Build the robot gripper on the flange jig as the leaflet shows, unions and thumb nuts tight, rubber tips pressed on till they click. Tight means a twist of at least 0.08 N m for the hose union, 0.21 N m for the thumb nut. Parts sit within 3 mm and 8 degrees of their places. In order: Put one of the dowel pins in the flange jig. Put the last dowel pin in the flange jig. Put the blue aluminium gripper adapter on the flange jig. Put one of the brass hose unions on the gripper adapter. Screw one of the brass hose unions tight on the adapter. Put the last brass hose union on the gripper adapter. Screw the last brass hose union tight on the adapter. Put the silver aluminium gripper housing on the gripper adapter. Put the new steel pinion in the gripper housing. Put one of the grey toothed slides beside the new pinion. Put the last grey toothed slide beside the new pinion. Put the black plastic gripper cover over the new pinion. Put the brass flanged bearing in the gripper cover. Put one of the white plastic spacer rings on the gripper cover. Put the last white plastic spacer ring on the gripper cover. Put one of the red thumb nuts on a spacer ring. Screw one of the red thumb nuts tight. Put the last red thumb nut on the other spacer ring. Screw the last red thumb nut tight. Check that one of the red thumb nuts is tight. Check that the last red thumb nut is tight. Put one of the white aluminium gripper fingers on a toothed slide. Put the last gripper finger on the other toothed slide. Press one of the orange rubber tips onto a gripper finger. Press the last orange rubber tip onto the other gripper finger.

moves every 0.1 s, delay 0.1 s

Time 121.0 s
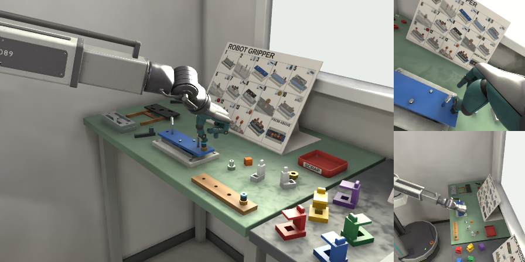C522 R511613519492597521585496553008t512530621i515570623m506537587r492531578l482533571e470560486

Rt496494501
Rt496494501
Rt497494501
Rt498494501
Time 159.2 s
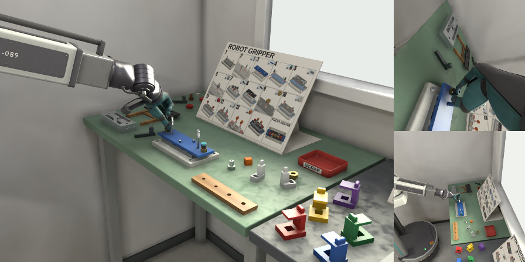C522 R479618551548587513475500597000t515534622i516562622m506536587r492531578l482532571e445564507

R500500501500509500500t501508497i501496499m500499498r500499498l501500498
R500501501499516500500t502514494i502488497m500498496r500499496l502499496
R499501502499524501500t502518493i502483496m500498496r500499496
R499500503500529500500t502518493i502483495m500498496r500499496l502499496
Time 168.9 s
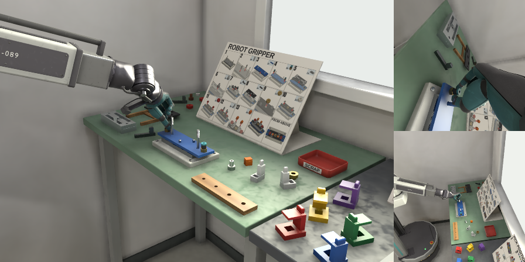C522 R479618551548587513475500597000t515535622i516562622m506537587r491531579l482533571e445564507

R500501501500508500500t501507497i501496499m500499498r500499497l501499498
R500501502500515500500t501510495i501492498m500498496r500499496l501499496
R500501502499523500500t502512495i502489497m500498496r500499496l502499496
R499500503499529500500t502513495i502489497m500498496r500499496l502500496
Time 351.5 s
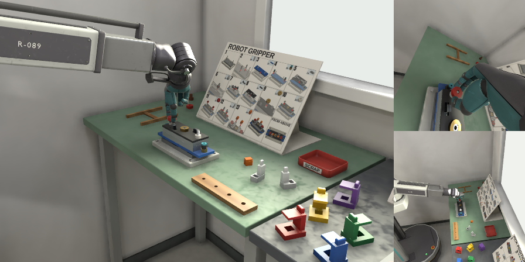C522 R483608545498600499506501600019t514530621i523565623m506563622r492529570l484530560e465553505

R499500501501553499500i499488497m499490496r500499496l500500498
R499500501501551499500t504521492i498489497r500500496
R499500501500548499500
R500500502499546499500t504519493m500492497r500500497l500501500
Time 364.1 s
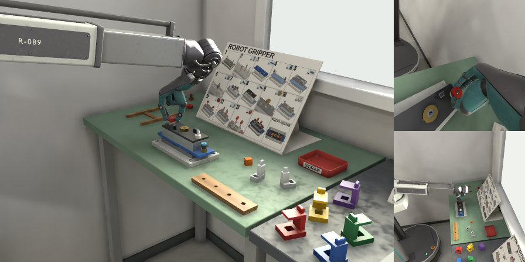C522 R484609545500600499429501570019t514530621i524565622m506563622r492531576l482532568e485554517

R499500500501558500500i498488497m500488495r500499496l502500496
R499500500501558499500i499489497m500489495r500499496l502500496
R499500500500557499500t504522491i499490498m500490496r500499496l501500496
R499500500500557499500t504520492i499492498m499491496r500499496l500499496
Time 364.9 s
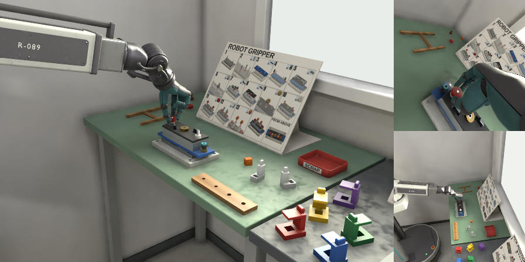C522 R483609545498600500567501575019t514531621i524565622m506563622r492528567l483530558e447553508

R500500502500547499500
R500500502499550499500t504515495r500500497
R500500501499553499500
R501500501498555499500t504516494m500492497l501500500
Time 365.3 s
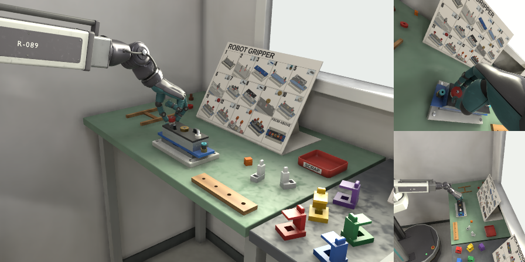C522 R483609545498600501599501512019t514530621i524565622m506563622r492528565l483531557e439553522

R501500501498557499500
R501500501499557500500t504518494i498492498
R502500501499557500500
R502500501498557501500
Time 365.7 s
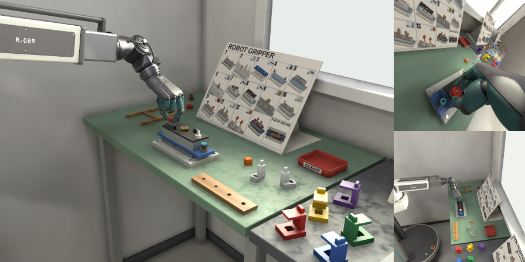C522 R483609545500600502575501434019t514530621i524565622m506563622r492528564l483531556e446554543

R502500501498558501500
R502500501499558501500
R501500500499553501500
R502500500499533501500
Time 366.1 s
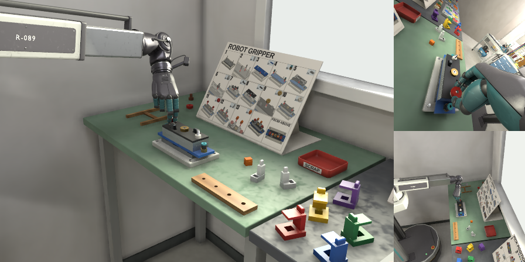C522 R483609545501600501501501400019t514530621i523565622m506563622r492528564l483531556e464554554

R502500500499513501500
hold
R501500499
Rt503513496i499494499m500495498
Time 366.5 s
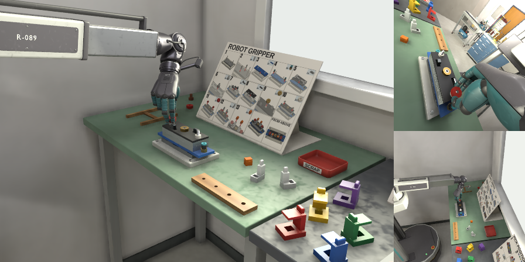C522 R483609545501600500481501402019t514530621i523565622m506563622r492528564l483531556e468554555

R502497499t501505499i500498500m500498500r500500499
R502495499500499501500t500500499i500501500m500501500r500500499
R502496499500496501500t500500499r499500500
R501498500499490500500t501500500i500501500m500501500r499500500
R501500500500471500500t501500500i500502500m500501500r500500499
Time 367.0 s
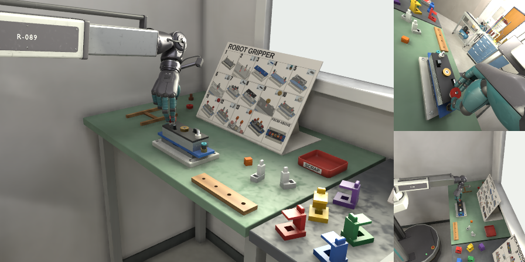C522 R483608545500600500485500401023t514527621i523566622m506565623r492528564l483531556e466553555

R501500500500453500500t500498500i500503500m500503500r501500500
R501499500500444499500t500497500i500503500m500503499
R500499501500441499500i500501500
R500500500500440500500i500499500m500501500r499500499
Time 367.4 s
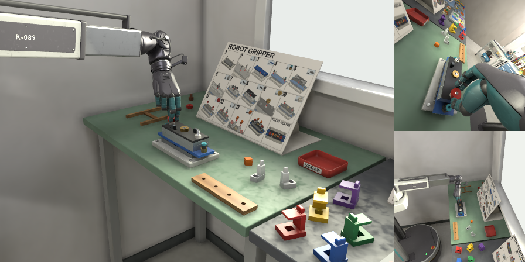C522 R484608545500600501550501414028t514525622i523569622m506568622r493528565l483531557e449553546

R500501500500441499500i500499500m500502500r499500503l500500502
R500500500501441499500i500501500r499501506l499500508
R500500500501442500500m500502500l499500506
R500500499501444499500t501499500i500502500r499503506l499501509
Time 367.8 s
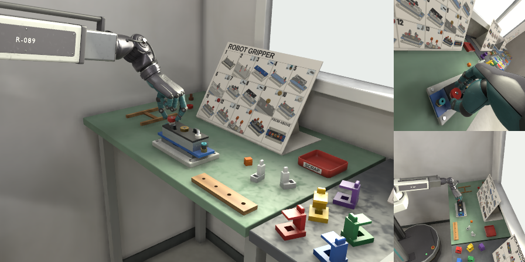C522 R484608545499600500599501483030t514525622i523569622m506570622r492529569l483531561e440552526

R500500500502448499500m500501501r499502505l500501506
R501499500502450500500r500502504l500501504
R502499499501452500500r500501502l500501502
R502500499501452500500r500500502l500501502
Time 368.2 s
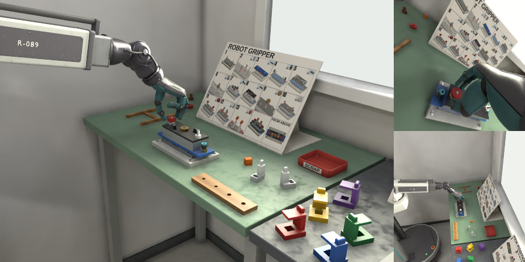C522 R483608545499600499583501556032t515524622i523570622m506571623r491531576l482532567e446552510

R501500500501450500500
R501500501502448501500
R501500501502445501500l501500501
R501500501501442501500
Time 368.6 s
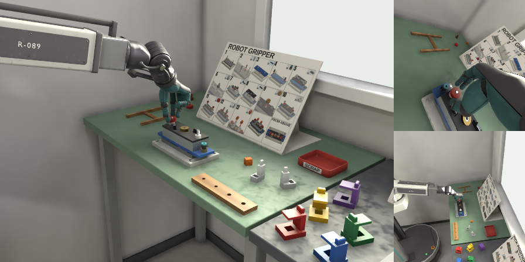C522 R483608545500600499523501597032t515524622i523570622m506571623r491531578l482532569e462552505

R501500501501441501500l500500501
R501500501500441502500l500500501
R501500501500441502500
R501502500500441502500
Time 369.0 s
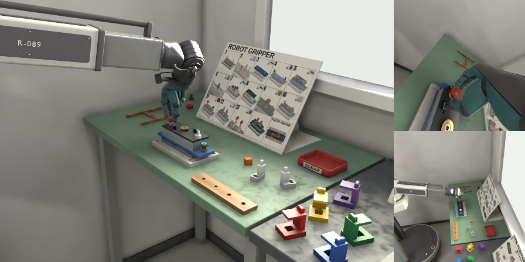C522 R483608545501600500441501580032t515524622i523570622m506571623r491531578l482532570e483553515

R501503500499441501500
R501503501499446501500
R501502502499465502500
hold
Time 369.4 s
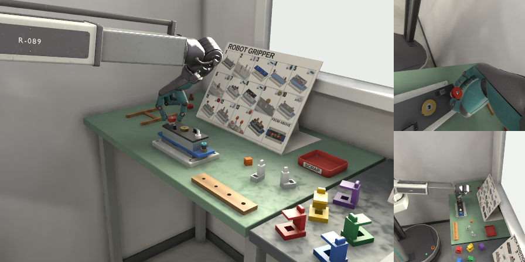C522 R483609545501600501401501514032t515524622i523570622m506571623r491531578l482532570e491554532

R500500500
hold
R500500500500500500500
hold
Rt500503501m501496500
R500499501t500504501i500496501m501495500
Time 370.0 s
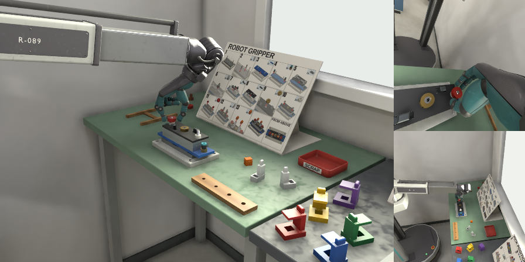C522 R483609545500600500400500509032t515524622i523570622m506571623r491531578l482532570e491555532

R499499501t500505500i500493501m500495500
Rt500506500i500497500m500496500
R500500500500505500500t500501500i500497500m500499500
R500501500500512500500t500506498i500496499m500498499
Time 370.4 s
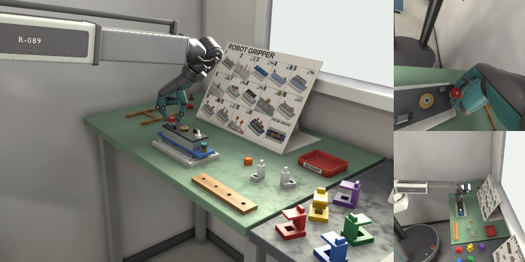C522 R483609545500600500401500512023t515527623i523566623m506565623r491531578l482532570e491554532

R500501500500525500500t501511496i500493499m500496498r500499496l501499497
R500501500500542500500t502512496m500495498l502499496
R500500500500553500500t503513496r500499496
R500500500500557500500i499494499r500499496l502500496
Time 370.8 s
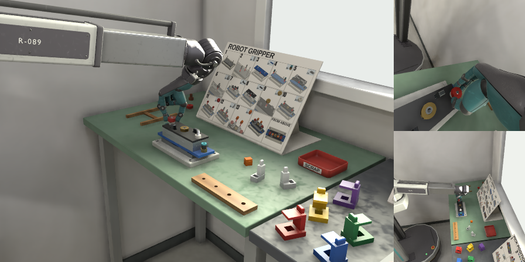C522 R483609545500600499422500562020t513529622i524563623m507564622r491530575l483531566e486554519

R500500500501558500500t504511497r500499496l501499496
R500500500501558499500i499495499m499497499r500499496l501499496
R500500499500558499500t504510497i499496499r500499496l501499496
R499500499500557499500t504509497m500498499r500499496
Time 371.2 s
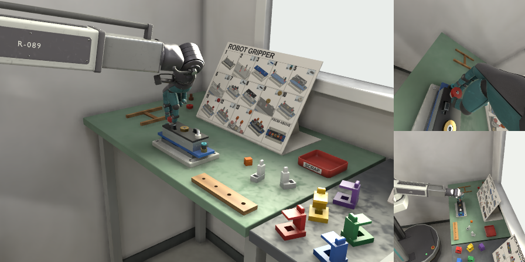C522 R483609545499600499484501599020t514529622i524563623m506564622r492529571l483530561e468553506

R499500500501556499500t504508498r500499496
R499500500501551499500r500499496l500501499
R499500500500549499500t504509498m500497499r500500496l500501499
R500500501500547499500
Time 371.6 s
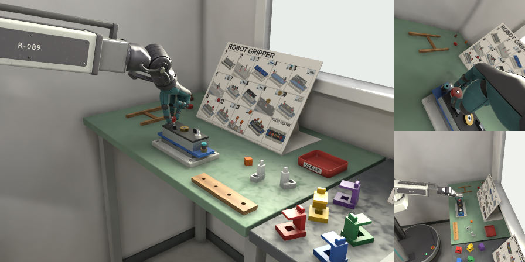C522 R483609545498600500560501580020t514529622i524564623m506564622r492528567l483530558e449553507

R500500501500546499500i498493499m500496499r500500497l500501499
R499501501499548499500
R500501501499551499500
R501500501499555499500t504507498i499494499r500501498
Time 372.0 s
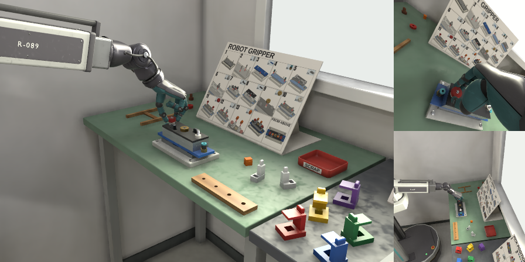C522 R483609545499600501598501522020t514529622i524565623m507564622r492528565l483531556e440553520

R501500501499557499500
R501500501498557500500m499497499l501500501
R500500501498558500500t506508498i499496499l501500502
R500501500499558501500t504508498
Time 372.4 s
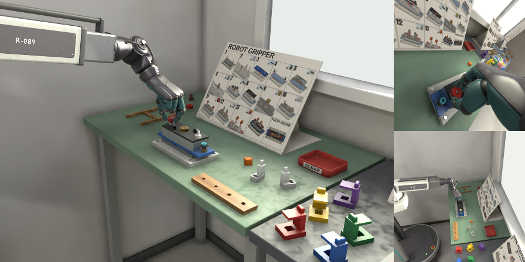C522 R483609545500600502582501443020t516528622i524563623m506565623r492529564l483531556e444554541

R500500500499558501500i499496499
R501500500499557501500t503509498i499494499
R502500501499557501500l500500501
R501500500499544501500t503510497m500496498
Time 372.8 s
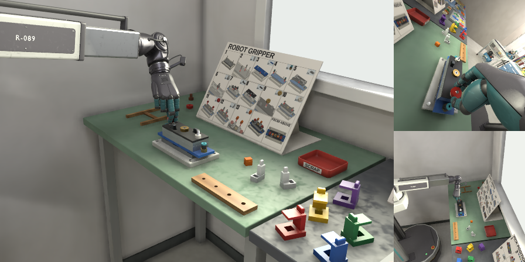C522 R483609545501600501500501400020t515529622i524564623m506564622r492529564l483531557e462554554

R501500500499522502500t503509497
Rm500497499l501500500
Rt505508498m500498500
Rt505509498
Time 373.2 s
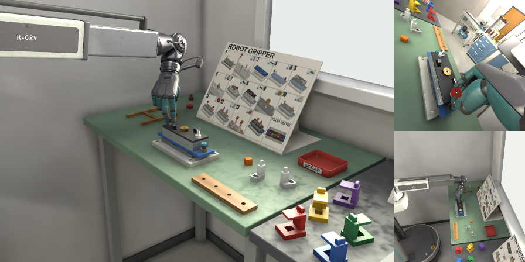C522 R483609545500600500481500402020t514528622i524564623m506563622r492529564l483531557e468554555

R501499500t503505499i499497499m500499499r500500499
R501496500t500501500i500501500m500500499r500500501l500500501
R501495500500498500500t500499500m500501500r500500501
R501497500500495500500i500501500m500501500r499500500
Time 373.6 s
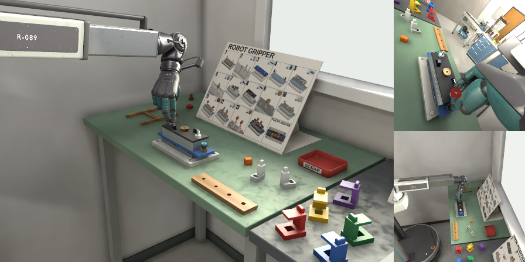C522 R483608545500600500482500402023t514527622i524565623m506564622r492529565l483531557e468553555

R500499500500482500500t500499499i500501500m500501500r500500499
R500500500500463500500i500501500m500502500
R500500500500450499500t500496500i500507500m500505500r500501500
R500500501500445499500t501497500i500508500r500500503l500501504
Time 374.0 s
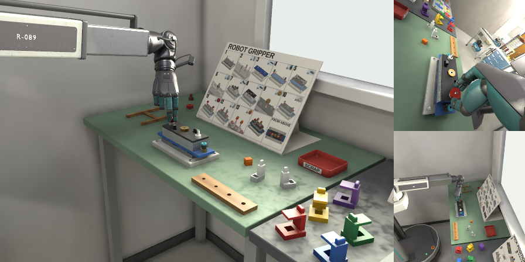C522 R483608545500600500529500404027t514525622i524567624m506567622r492529565l483531557e456553552

R501500500500445499500i500506500m500503501r500499506l500500508
R501500500500445499500t501500500i500500499m500502501r499501509l500500510
R500500500501445500500l500500505
R500500501501445500500r499502505l500501504
